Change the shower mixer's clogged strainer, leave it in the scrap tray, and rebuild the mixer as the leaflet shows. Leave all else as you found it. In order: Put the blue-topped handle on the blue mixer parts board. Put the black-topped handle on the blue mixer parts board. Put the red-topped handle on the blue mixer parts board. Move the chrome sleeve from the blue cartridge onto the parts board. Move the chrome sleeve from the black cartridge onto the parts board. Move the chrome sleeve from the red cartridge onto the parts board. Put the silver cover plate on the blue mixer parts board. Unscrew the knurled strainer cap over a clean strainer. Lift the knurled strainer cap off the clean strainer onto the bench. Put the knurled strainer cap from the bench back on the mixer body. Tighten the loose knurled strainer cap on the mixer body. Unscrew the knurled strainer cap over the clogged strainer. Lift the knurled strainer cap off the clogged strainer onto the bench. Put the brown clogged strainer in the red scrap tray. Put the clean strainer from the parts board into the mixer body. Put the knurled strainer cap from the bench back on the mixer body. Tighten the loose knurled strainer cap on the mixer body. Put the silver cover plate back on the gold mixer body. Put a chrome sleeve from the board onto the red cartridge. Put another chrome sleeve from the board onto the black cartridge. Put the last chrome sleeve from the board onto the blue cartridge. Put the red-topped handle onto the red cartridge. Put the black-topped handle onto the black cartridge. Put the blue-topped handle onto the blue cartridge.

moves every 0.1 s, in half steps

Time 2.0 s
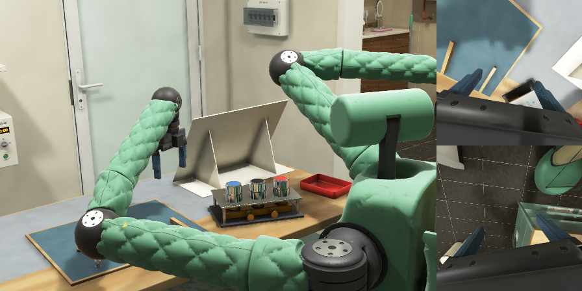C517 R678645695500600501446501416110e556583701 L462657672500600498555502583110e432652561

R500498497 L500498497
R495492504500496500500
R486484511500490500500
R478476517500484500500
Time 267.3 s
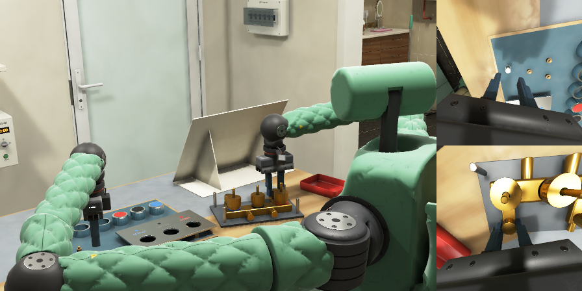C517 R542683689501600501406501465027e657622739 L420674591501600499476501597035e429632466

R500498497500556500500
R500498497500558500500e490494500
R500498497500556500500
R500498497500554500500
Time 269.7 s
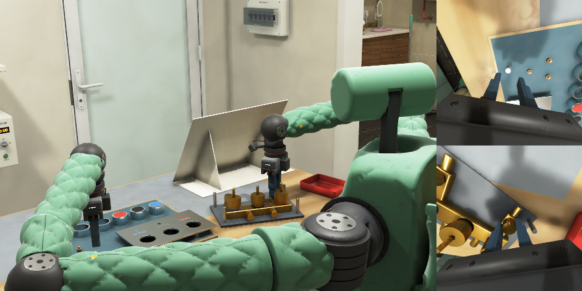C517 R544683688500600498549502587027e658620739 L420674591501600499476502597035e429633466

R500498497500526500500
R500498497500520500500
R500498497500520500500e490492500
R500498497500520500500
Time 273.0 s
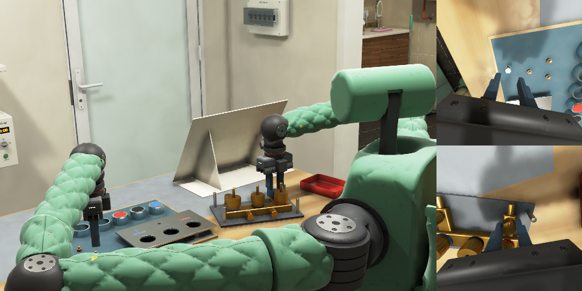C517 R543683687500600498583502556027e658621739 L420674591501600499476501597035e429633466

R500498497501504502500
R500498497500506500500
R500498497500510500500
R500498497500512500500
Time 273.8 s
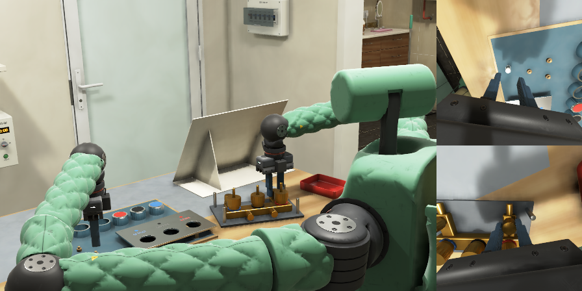C517 R543683687499600498588501548027e658620738 L420674591501600499476501597035e429633466

R500498497500504500500
R500498497500504500500
R500498497500504500500
hold
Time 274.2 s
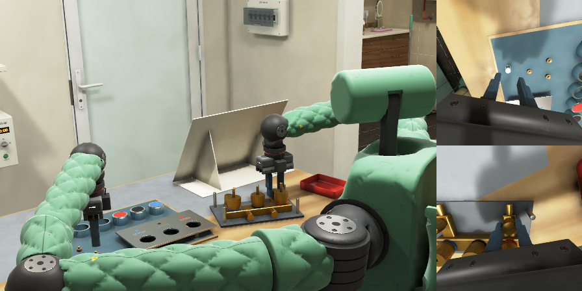C517 R543683687499600498589501546027e658619738 L420674591501600499476501597035e429633466

hold
R500498497500502500490
hold
hold
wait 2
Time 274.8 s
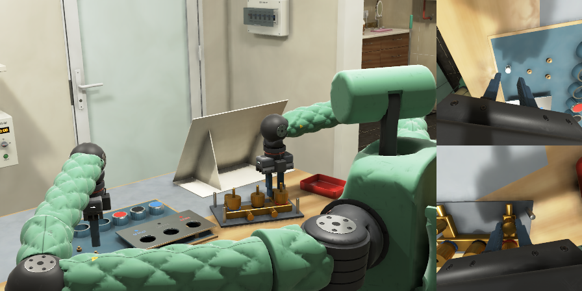C517 R543683687499600498589501545027e658620738 L420674591501600499476501597035e429633466

R500498497500504500500
R500498497500508500500
R500498497500510500500
R500496497500510500500
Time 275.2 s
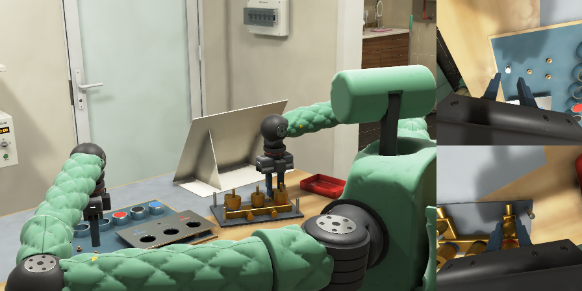C517 R543683687499600498591501541027e658620738 L420674591501600499476501597035e429633466

R500496497500508500500
R500496497500506500500
hold
R500498497500504500500
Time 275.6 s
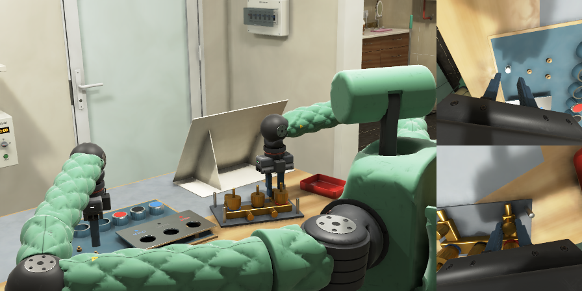C517 R543683687499600498593501538027e658620738 L420674591501600499476502597035e429633466

R500498497500504500500
R500498497500506500500
R500498497500508500500
R500498497500508500500
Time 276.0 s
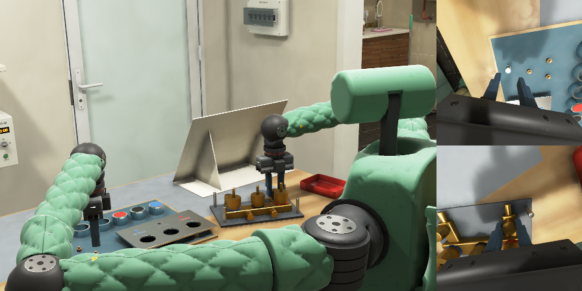C517 R543683687499600498594502535027e658620738 L420674591501600499476501597035e429633466

R500498497500508500500
hold
R500498497500506500500
hold
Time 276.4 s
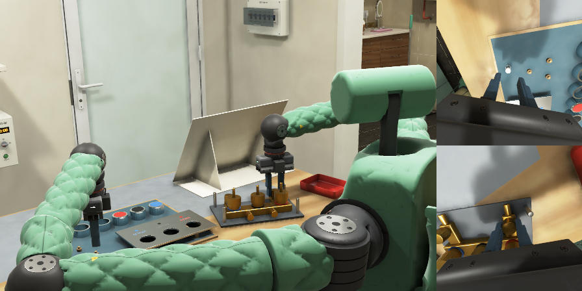C517 R543683687499600499595502531027e658620738 L420674591501600499476501597035e429633466

R500496497500504500500
R500496497500504500500
R500498497500508500500
R500498497500510500500
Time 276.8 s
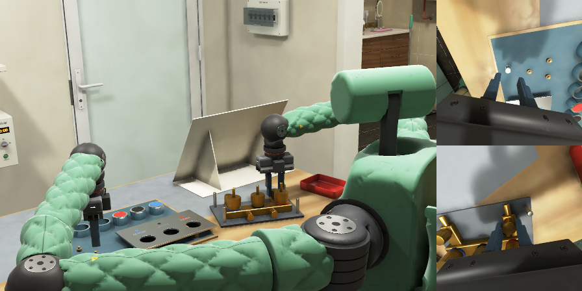C517 R543683687499600499596502528027e658620738 L420674591501600499476502597035e429633466

R500498497500510500500
R500498497500510500500
R500498497500510500500
hold
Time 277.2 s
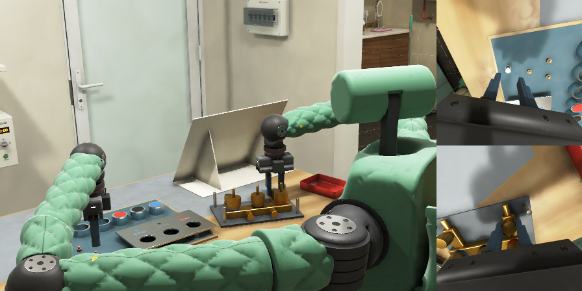C517 R543683687499600499597502522027e658620738 L420674591501600499476501597035e429633466

R500498497500504500500
R500498497500504500500
R500498497500504500500
R500498497500506500500
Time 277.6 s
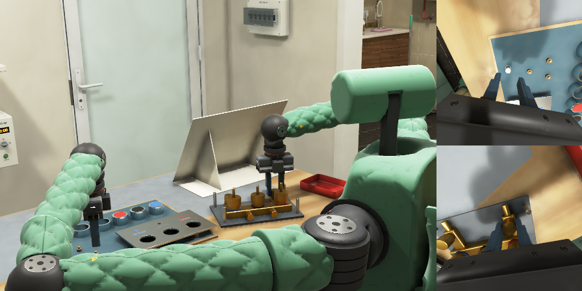C517 R543683687499600499598502520027e658620738 L420674591501600499476501597035e429633466

R500498497500508500500
R500498497500510500500
R500498497500508500500
R500498497500506500500
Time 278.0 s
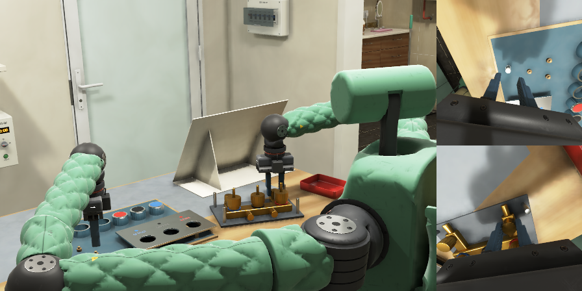C517 R543683687498600499599502516027e658620738 L420674591501600499476501597035e429633466

hold
R500498497500504500500
R500498497500504500500
R500498497500506500500
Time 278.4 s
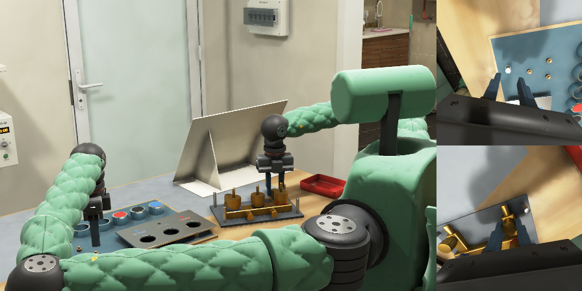C517 R543683687498600499599502513027e658620738 L420674591501600499476501597035e429633466

R500498497500508500500
R500496497500510500500
R500496497500508500500
R500496497500506500500
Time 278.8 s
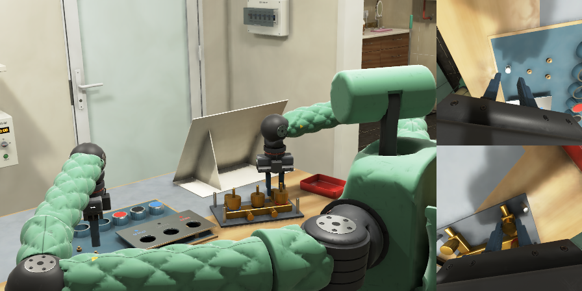C517 R543683687498600499600502509027e658620738 L420674591501600499476502597035e429633466

hold
R500496497500504500500
R500496497500506500500
Re487490503
